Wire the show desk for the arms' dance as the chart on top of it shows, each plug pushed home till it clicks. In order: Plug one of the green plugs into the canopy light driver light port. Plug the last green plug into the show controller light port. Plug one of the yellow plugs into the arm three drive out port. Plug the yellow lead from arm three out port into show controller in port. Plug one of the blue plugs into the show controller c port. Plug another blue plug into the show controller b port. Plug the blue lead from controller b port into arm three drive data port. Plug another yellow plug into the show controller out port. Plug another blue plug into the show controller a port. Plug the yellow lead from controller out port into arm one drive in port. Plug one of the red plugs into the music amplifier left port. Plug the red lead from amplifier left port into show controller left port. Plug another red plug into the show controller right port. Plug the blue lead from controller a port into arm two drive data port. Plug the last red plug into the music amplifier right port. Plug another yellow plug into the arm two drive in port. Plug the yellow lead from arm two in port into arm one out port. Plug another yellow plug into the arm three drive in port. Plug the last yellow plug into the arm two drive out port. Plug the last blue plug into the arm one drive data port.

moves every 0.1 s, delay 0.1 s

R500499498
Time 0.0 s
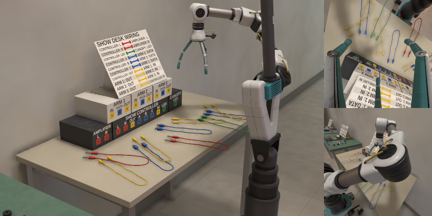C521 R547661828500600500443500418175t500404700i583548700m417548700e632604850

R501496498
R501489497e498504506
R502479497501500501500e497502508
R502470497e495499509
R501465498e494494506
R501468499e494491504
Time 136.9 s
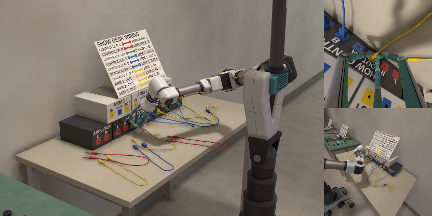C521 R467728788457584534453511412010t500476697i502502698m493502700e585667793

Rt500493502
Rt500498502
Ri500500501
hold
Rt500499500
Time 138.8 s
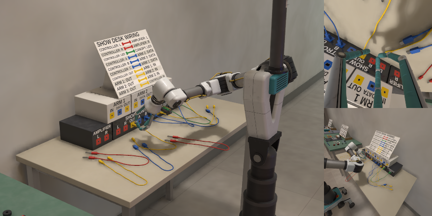C521 R476720764461583541433506426020t500465700i506504699m494503699e579671787

R508508444499519505500
R508510451499515504500
R506509461500511503500
R505508471
R503504482
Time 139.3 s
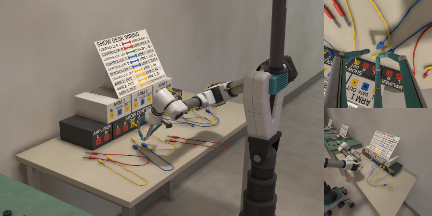C521 R480724744467581548418500443020t500465700i506504699m494503699e569680772

R502502491500501500500
R501500496
hold
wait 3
R500504501e501498503
R499510504500501500500
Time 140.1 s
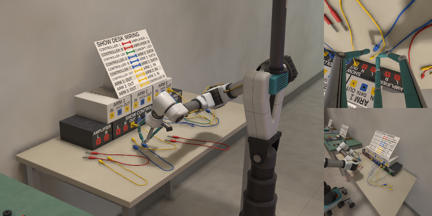C521 R480725741467581549417500444020t500465700i506504699m494503699e567682769

R499516505500502500500
R499519504
R499519502500502500500
R500517500
R500514500
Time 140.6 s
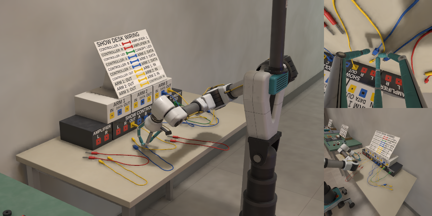C521 R480731743468581549416500446020t500465700i506504699m494503699e568684769

R500511499
R500507499
hold
hold
hold
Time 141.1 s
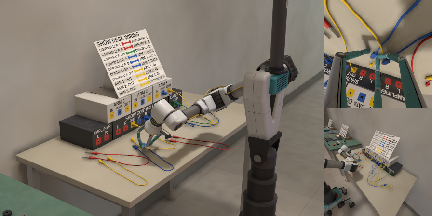C521 R480734742468581549416500446019t500465700i502503697m492503700e569685768

Rt500503500i502500502m504499500
Rt500505500i500499502m506498500
hold
Rt500505500i499498502m508497499
Rt500505500i499498501m509496498
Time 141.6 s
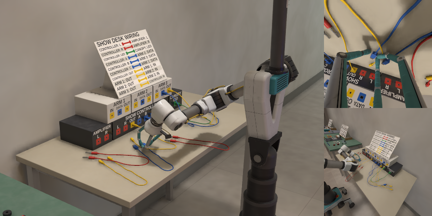C521 R480734742468581549416500446015t500468700i501502699m492503702e569685768

Rt500505500i498498501
Rt500506500i498498501
Rt500506500
Rt500506500
Rt500507498i493495497m516494494
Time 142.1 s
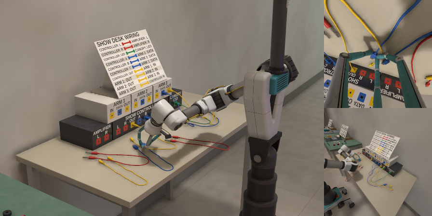C521 R480734742468581549416500446010t500474700i500501700m492501702e569685768

Rt500518494i479487488m530486485
Rt500529489i466480479m543479475
Rt500530488i464478476m546478472
R501502500t500529489i465478477
R501497500t500528490
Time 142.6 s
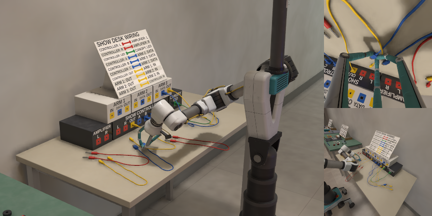C521 R480735743468581549416500446009t500479697i497501698m492500702e569685768

R501491501m546478472
R503482504500499500500
R506475509501498500500t500520494i474482485m538482480
R512475519501495500500t500518495i476483486m536484481
R518478530500492500500e526486536
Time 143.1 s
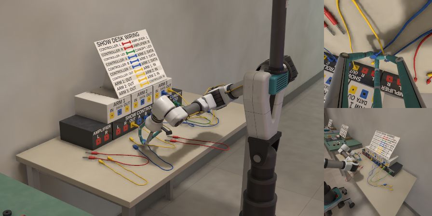C521 R481728745467581549417500444009t500479698i497502698m492500702e570683772

R523482541500489500500e540484546
R526485548500487500500e550482550
R524489552500485500500e557481549
R520492555500484500500e561480546
R513496558500483501500e560479540
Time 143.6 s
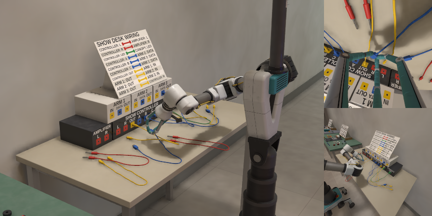C521 R489723762460581543427500432009t500478698i498501698m492500702e585677787

R506500559500483501500e555479533
R500503556501485501500
R495505551500487500500
R491506542500490500500
R488507533500492500500
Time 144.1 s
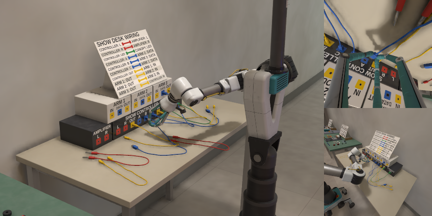C521 R489725787451581532444500417009t500478698i498501698m492500702e607668802

R487508523
R488507514
R492504507
R496502502501499501500
hold
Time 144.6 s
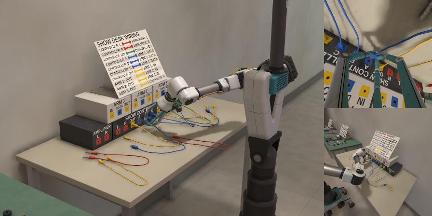C521 R485727793449581530448500415009t500478698i498501698m492500702e607668802

hold
R501499499500500500500
hold
hold
hold
R497498500500498500500
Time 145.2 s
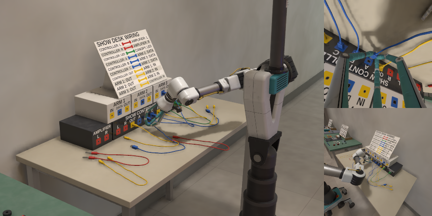C521 R485728793449580530448500414009t500478698i498501698m492500702e608668802

R494498503500497500500
R491499505500494500500
R490499507500493500500
R490499507500493500500
R490498507500494500500
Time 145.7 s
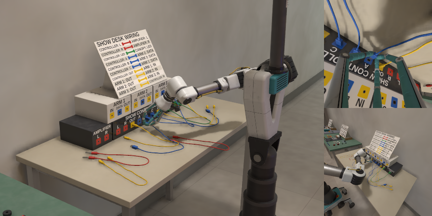C521 R481728795447581526455499411009t500478698i498501698m492500702e607667802

R492498505500495500500
R493498504
R494499503
R495499502
R495499502
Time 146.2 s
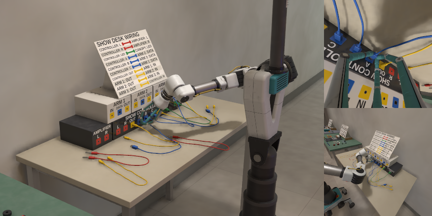C521 R478728797446581524459499409009t500478698i498501698m492500702e606666802

R496498502
R495498502
R495498503t500522493i472481483m539482478
R494499503t500525491i469479480m543480475
R493498504t500528490i466477477m546478472
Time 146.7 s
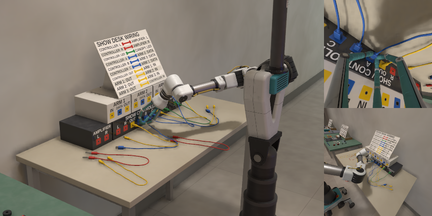C521 R477727798446581524459499409009t500479698i498501698m492500702e605666802

R494499504
R493498505
R492498505
R491498506
R490498506
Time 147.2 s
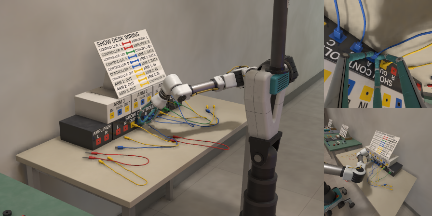C521 R476727799446581524458499409008t500480697i497502698m492501702e604666802

R491499505
R490499506
R489499507
hold
hold
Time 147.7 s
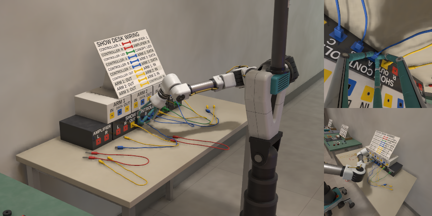C521 R475727800447581524458499409006t500480697i499502699m494501702e602665801

hold
hold
R494499503
R497499501
R499499499
R501499497e506498502
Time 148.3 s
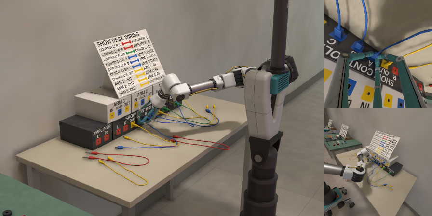C521 R475727800446581524458499409006t500480697i499502699m494501702e603666801

R501499497e505497502
hold
hold
R500499498
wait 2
Rt500488500i507501501m501503497
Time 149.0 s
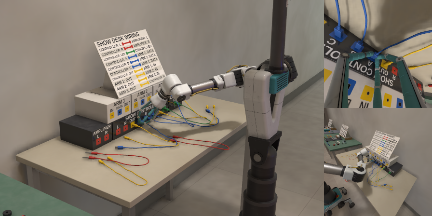C521 R475727800446581524459499409007t500479697i498502698m493501702e603665802

Rt500489500
Rt500488500m502503498
Rt500490501
Rt500496502m501500500
Rt500501501i501500500
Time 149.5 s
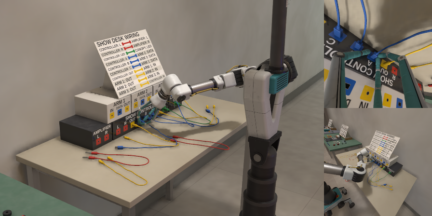C521 R475727800446581524459499409021t500463698i505503700m494503700e604665802

hold
Ri501499500
hold
Ri500498500
hold
Ri500497499
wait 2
R505493495i499498500
R508487490
R508480479501501499500
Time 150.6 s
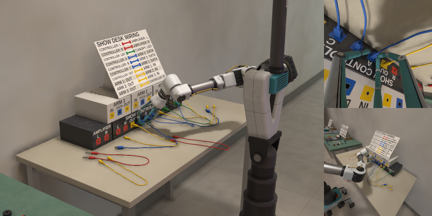C521 R476727799446581524459499409019t500465698i506503700m494503700e604664802

R503479468501502498500i499499500
R489483455502505496500t500500501i500501500
R475490447502507494500t500499501i500502500
R464496442503509493500
R461501442503510492500e427502461
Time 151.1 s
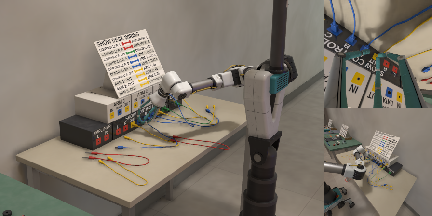C521 R473721785451582528454503411020t500465699i506503700m494503700e590665797

R464505447503509493500e434501460
R469508454503507494500
R477510464502505496500
R483508473
R491505484
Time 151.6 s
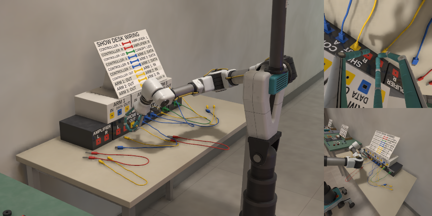C521 R462724767461585536446510417020t500465699i506503700m494503700e571665784

R496502492
hold
hold
hold
hold
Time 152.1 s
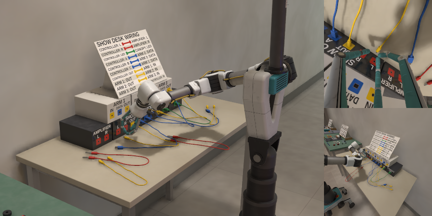C521 R459725763462585536445510417020t500465699i506503700m494503700e567666780

hold
R500504498
R500510498500501500500
R499516498
R499519498
R499518498500501500500
R500517498
